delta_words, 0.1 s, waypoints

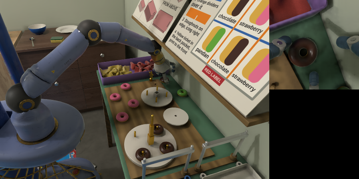R 189 577 929, 38 85 36, 82 -13 -56, 79, tips 0 -48 147, 41 24 146, -41 24 146. Base. Camera 619, 0 59 81, 100 0 0

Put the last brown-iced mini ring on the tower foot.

R left 1 down 13 away 12 tipnear 6 ccw 13 tipright 2 open 1i500500500m501500500 B500500500
